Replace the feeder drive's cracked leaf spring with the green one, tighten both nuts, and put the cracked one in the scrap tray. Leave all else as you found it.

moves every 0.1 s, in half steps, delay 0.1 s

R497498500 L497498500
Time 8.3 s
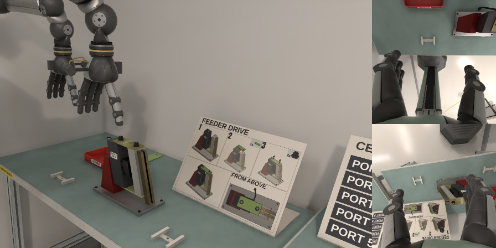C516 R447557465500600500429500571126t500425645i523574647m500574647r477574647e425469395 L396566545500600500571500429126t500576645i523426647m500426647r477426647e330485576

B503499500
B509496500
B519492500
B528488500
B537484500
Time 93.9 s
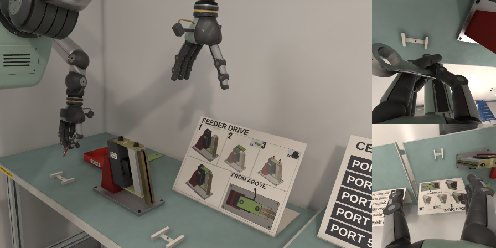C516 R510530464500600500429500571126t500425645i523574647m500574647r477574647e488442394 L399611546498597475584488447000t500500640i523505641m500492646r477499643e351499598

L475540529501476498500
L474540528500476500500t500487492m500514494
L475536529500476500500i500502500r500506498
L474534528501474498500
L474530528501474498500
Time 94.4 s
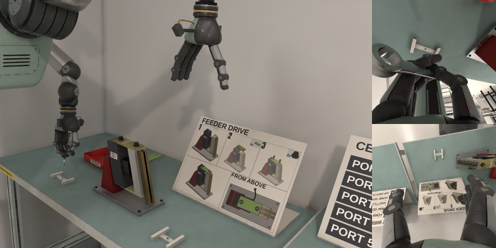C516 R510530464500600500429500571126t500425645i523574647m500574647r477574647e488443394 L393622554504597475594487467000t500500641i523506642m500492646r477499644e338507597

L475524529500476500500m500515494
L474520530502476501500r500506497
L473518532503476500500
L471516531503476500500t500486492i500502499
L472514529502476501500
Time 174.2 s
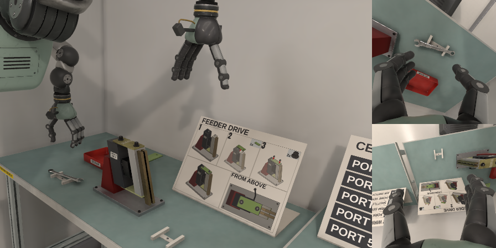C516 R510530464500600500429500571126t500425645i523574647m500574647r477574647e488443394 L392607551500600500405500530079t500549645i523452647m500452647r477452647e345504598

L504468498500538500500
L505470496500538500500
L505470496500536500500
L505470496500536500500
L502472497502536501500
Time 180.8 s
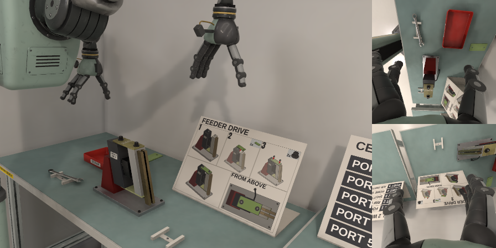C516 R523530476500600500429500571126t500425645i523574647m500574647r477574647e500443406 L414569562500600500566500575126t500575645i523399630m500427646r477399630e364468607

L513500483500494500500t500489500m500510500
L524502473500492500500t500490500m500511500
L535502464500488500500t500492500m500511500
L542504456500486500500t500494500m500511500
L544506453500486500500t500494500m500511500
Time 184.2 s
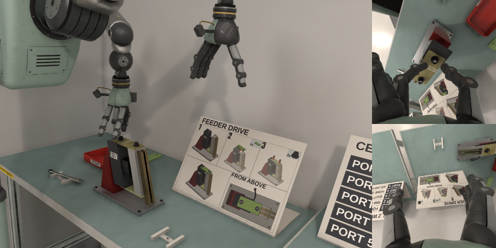C516 R523530476500600500429500571126t500425645i523574647m500574647r477574647e500443406 L448587528500600501524499597026t500523645i523397629m500480646r477400632e417482585

L496506502
L496508502
L496510502
L496510502
L496510502
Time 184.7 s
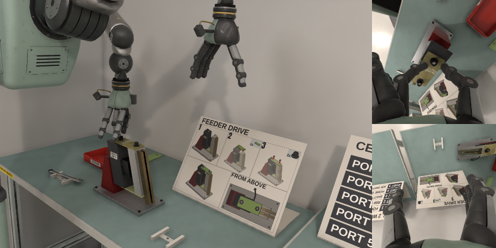C516 R523530476500600500429500571126t500425645i523574647m500574647r477574647e500443406 L448589528500600501524499597026t500523645i523397629m500480646r477400632e417483585

L496510502
L496510502
L497510500
L497508500
L497504500
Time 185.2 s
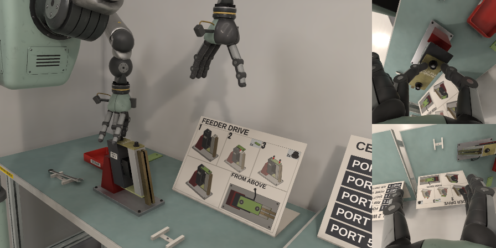C516 R523530476500600500429500571126t500425645i523574647m500574647r477574647e500443406 L448592529500600501524499597026t500523645i523397629m500480646r477400632e417486585

hold
hold
L496500499
hold
L496498499
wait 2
L497500498t500498500m500501500r500497497
L495500496m500502500
L495498496t500493498i500503503m500510497r500499499
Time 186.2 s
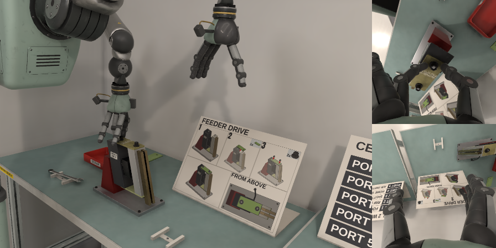C516 R523530476500600500429500571126t500425645i523574647m500574647r477574647e500443406 L448592528500600501524499597025t500523645i523397629m500480646r477401632e417486585

L498498496t500486495i500506505m500519492r500501501
Lt500484494i500506505m500522490r500504504
Lt500489496i500506505m500514495r500506504
Lt500504502i500496496m500491504r500495496
Lm500489505r500492493
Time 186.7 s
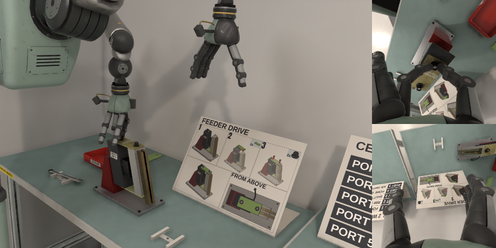C516 R523530476500600500429500571126t500425645i523574647m500574647r477574647e500443406 L448592528500600501524499597008t500516643i523403634m500490643r477406636e418486585

Lt500505502m500488504
Lm500495502
Lt500501501m500501500r500496496
Lt500499500r500496496
hold
Lm500501499
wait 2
L499498502
L499498504
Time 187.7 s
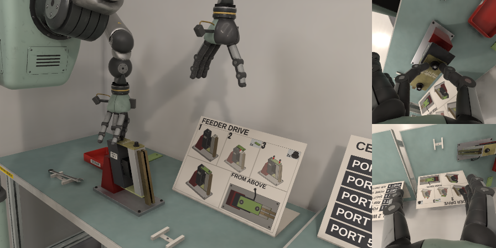C516 R523530476500600500429500571126t500425645i523574647m500574647r477574647e500443406 L448592528500600501524499597019t500519645i523398629m500483646r477400632e418486585

hold
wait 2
Lt500496500m500502501r500497497
Lt500494500m500504501
Lm500505500
Lt500494500m500506500
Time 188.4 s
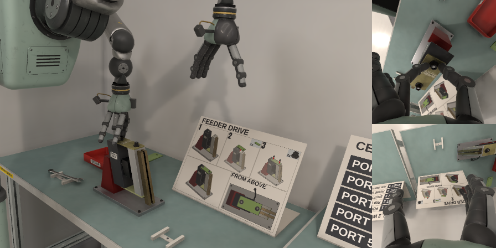C516 R523530476500600500429500571126t500425645i523574647m500574647r477574647e500443406 L448592528500600501524499597016t500517645i523398629m500484647r477401632e417486585

Lt500499500m500506500
Lt500497499i500500501m500505498r500497497
Lt500494497i500502502m500510495r500499499
Lt500491496i500506505m500514493r500503502
Lt500491496i500506505m500513494r500505504
L497498500t500491496i500506505r500505504
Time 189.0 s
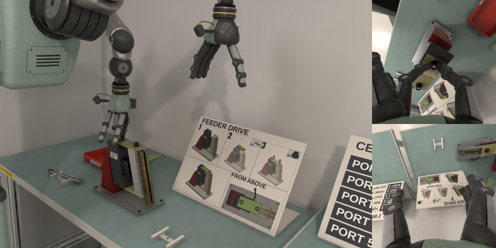C516 R523530476500600500429500571126t500425645i523574647m500574647r477574647e500443406 L448592528500600501524499597009t500514645i523400631m500488646r477403634e417486585

Li500506505m500513495r500503502
Li500507505r500502502
Li500507505
Li500507504r500502501
Li500507504
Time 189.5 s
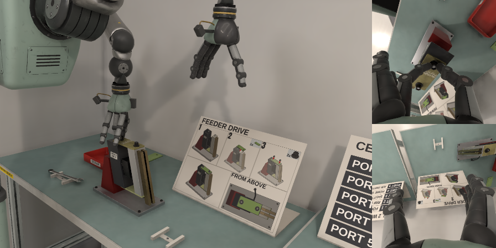C516 R523530476500600500429500571126t500425645i523574647m500574647r477574647e500443406 L448592528500600501524499597008t500514645i523409638m500488646r477409639e417486585

Li500507504
Li500507504
hold
hold
hold
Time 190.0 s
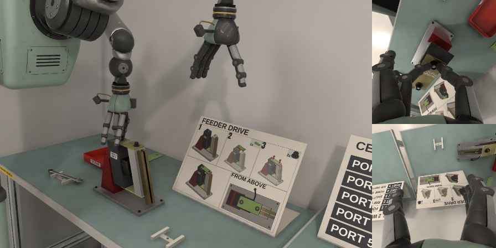C516 R523530476500600500429500571126t500425645i523574647m500574647r477574647e500443406 L448592528500600501524499597008t500514645i523419644m500488646r477416643e417486585

hold
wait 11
L497498500500494500500
L497498500500482500500
L497498500500472500500
L497498500500470500500
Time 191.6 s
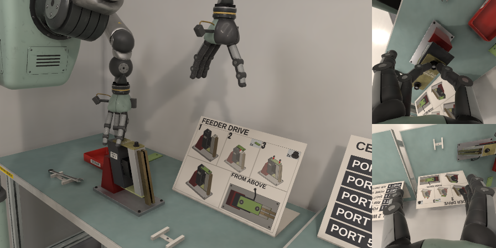C516 R523530476500600500429500571126t500425645i523574647m500574647r477574647e500443406 L448592528500600500515500599008t500514645i523420644m500488646r477416643e417486585

L497498500500470500500
L497498500500470500500
L497498500501468498500
L497498500501468498500
L497498500500470500500
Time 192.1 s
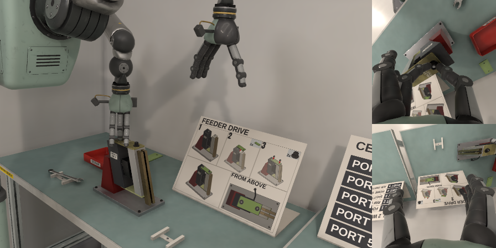C516 R523530476500600500429500571126t500425645i523574647m500574647r477574647e500443406 L448592528500600501486500599008t500514645i523420644m500488647r477416643e416489586

L497498500500470500500
L497498500500470500500
L497498500500470500500
L497498500500470500500
L497498500500470500500
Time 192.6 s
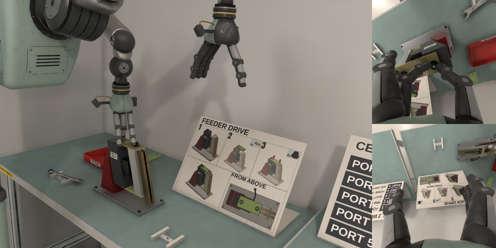C516 R523530476500600500429500571126t500425645i523574647m500574647r477574647e500443406 L448592528500600500459500591008t500514645i523420644m500488647r477416643e416491587

L497498500500468500500
L497498500501468498500
L497498500500468500500
L497498500502468501500
L497498500502474501500
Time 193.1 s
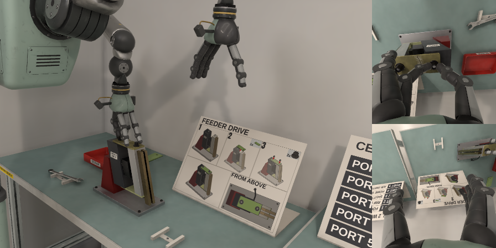C516 R523530476500600500429500571126t500425645i523574647m500574647r477574647e500443406 L448592528500600500434500576008t500514645i523420644m500488647r477413642e415493588

hold
hold
L497498500500496500500
L497498500500476500500
L497498500500452500500
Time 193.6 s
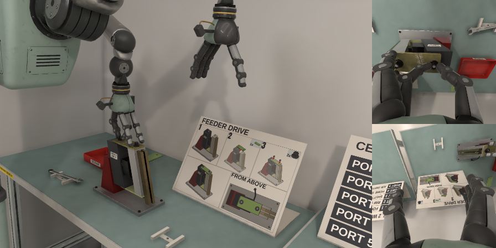C516 R523530476500600500429500571126t500425645i523574647m500574647r477574647e500443406 L448592528499600500426499567008t500514645i523420644m500488647r477416643e415494587

L497498500500440500500
L497498500501440498500
L498498503500504500500
L503500515t500495498i500500499m500509496
Lt500496499
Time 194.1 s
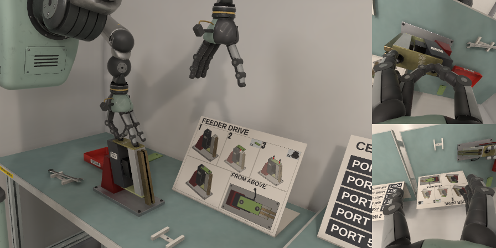C516 R522530475500600500429500571126t500425645i523574647m500574647r477574647e500442406 L447592526499600499413499550000t500508642i523421645m500496644r477416643e415497588

Lt500496499i500501500
hold
L497498500500500500500
Lt500499500i500495498m500503499
L499500502t500505501i500487493m500495501r500491494
